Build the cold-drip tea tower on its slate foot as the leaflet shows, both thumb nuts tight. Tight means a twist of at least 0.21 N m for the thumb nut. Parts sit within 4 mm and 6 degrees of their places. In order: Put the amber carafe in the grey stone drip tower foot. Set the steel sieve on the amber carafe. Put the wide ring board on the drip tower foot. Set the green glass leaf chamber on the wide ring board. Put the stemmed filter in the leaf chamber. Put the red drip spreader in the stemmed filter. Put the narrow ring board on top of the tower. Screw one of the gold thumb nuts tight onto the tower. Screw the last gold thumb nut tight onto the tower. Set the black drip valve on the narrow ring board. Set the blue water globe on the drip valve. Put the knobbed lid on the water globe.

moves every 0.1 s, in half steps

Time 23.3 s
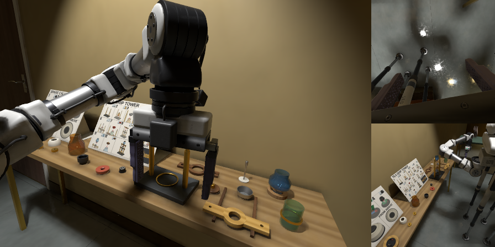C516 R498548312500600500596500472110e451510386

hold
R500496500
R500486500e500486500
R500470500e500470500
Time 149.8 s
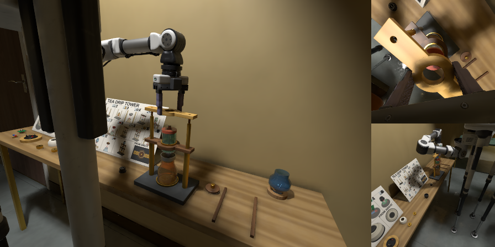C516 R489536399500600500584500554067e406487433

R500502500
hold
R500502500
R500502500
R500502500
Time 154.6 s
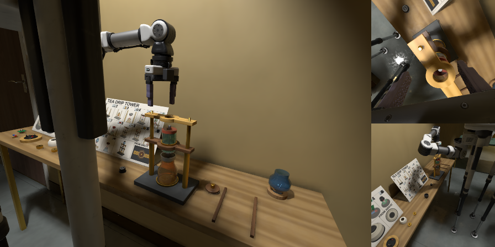C516 R480530404500600500570500571076e393485426

R429500543500460500493
R429500545500460500500e415504440
R429500543500460500497e419480425
R425502543500460502500
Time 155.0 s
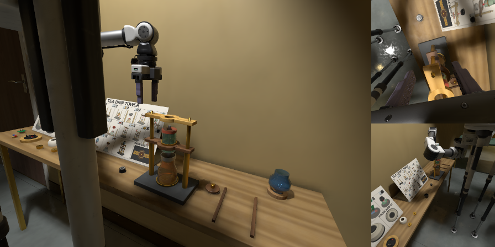C516 R465530413501600500547500588066e375486414

R421504543500460502497
R419506543500460500500
R417508544500462500497
R417510542500462500500
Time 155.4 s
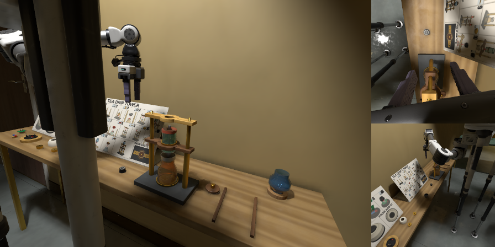C516 R448531422500600500520500598060e362489399

R419514539500460502500
R425514533500460502500
R433514529502460502500
R434514525502460500500
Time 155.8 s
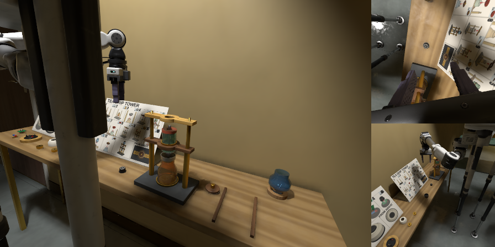C516 R432534429500600500492500600060e354492386

R434516525500460500497
R430520523500462500507
R426522523500462502505
R424524523500460502500
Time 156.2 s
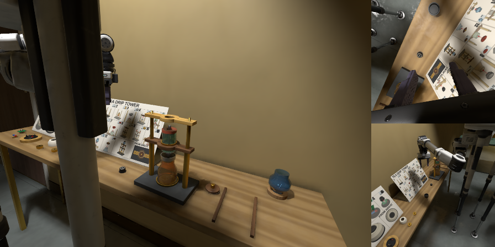C516 R418538434500600500464500593057e350495376

R422524523500460500500
R422526523502460500500
R422526525502460502500
R424526525500460502500
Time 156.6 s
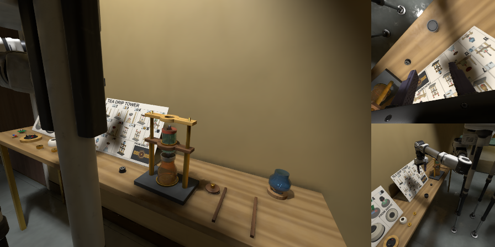C516 R401543438500600500439500579055e347498367

R422526525500460500497
R422526525500462500507
R420526525500462500500
R422526523500460502500
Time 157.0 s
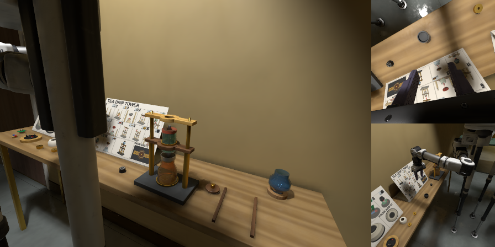C516 R385548443500600499419501559052e346500363

R422524523502460502497
R428524521502460502507
R434524519500460500500
R440526517500462500500
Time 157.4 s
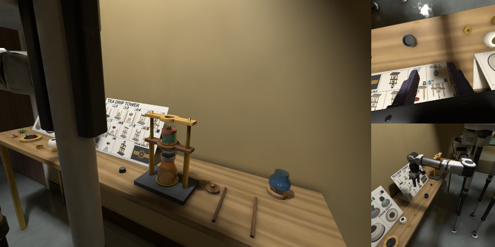C516 R370554448500600500406500533049e346502361

R440528517500464500500
R428540517500464502500
R416550522500462502500
R418558520502462500500
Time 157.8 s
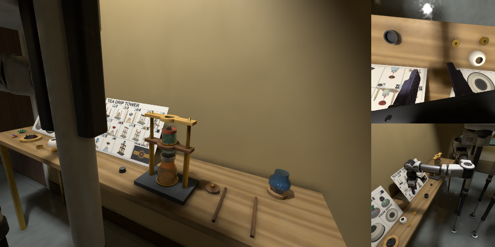C516 R355561451500600499400500507049e346505362

R426558517502462500500
R434560513500462502500
R440560511500462502500
R454568509502470500500
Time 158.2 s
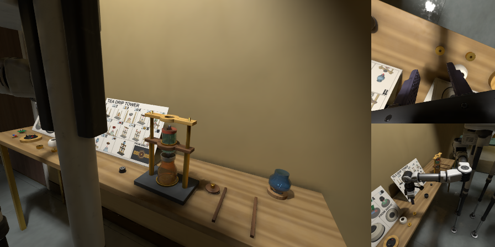C516 R341574454500600499402500480049e346511364

R470574507502480500500
R486574504500490502500
R496568502500494502500
R500556500500496500500
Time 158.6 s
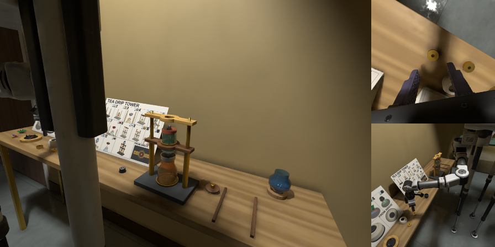C516 R337589455500600500405500470049e347518366

R500546500500496500500
R500530500
R502520500
hold
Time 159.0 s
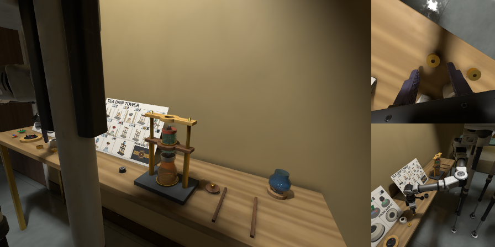C516 R337596455500600499405500468049e348522367

R500502500
hold
R500500500
hold
R500506500500496500500
R500512500500492500503
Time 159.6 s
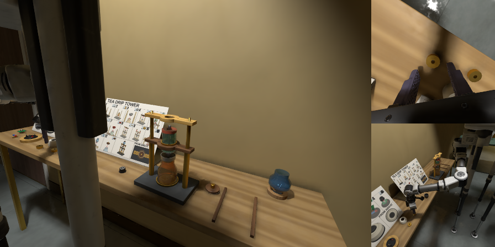C516 R337597455500600500406500466049e348522367

R502522498500486500500
R502528498500480500497
R500534498500474500500
R500536498500474500493e504528498
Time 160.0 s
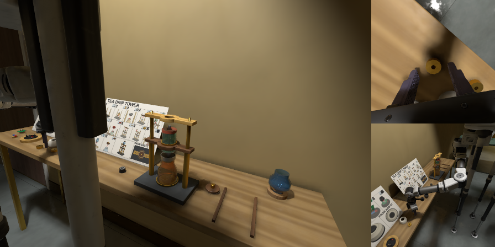C516 R338603454500600499412500453051e348525367

R500532498500478500500
R500526498500482500500
R500518500502486500500
R500514498500492500500
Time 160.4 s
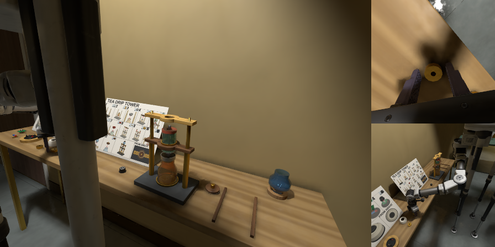C516 R338608454500600500418500442044e349529367

R500506498500496500500
hold
hold
hold
R500500502500500500497
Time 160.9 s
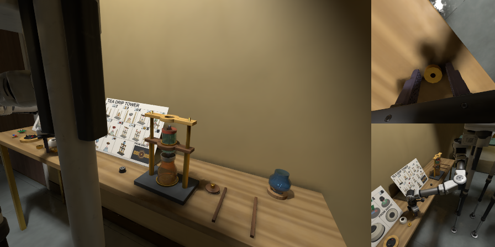C516 R338608454500600500419500441044e349530367

R498500504500500500507
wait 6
R500500500500500500475
hold
hold
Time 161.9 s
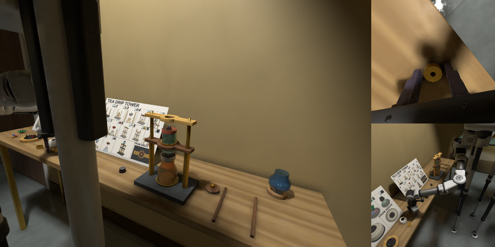C516 R337608454500600500419500441041e349530367

hold
hold
hold
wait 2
R500492500
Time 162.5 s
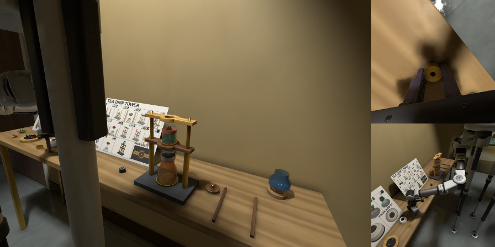C516 R337608454500600500419500441027e349530367

R500482500
R500466500
R502452500
R504434500
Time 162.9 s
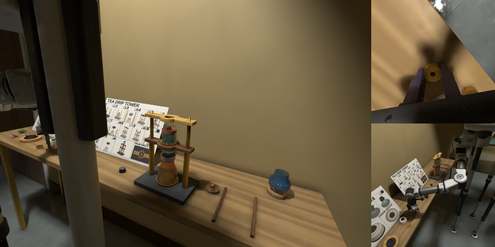C516 R338602454500600500419500441027e348527366

R506420498
R518410494
R532410489
R550416485
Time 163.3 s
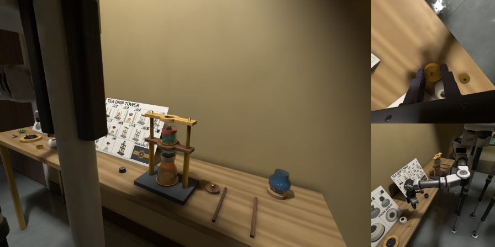C516 R341585453500600500419500441027e347518363

R562424481
R574436479498498500500e498474482
R580444477
R584450474
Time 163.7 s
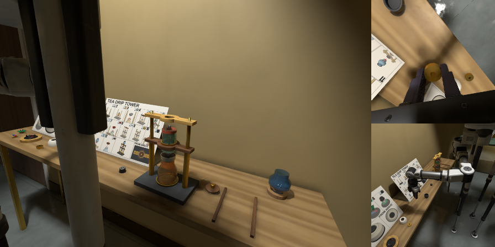C516 R356570449499600500419500441027e346511360

R584452472
R586450474500498498500
R588452474
R588452474
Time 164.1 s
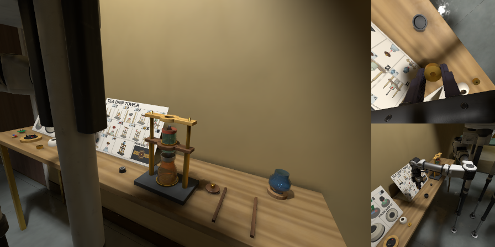C516 R373561444500600500420500440027e346506358

R588452474
R586450474500498500500
R586450476
R586452476
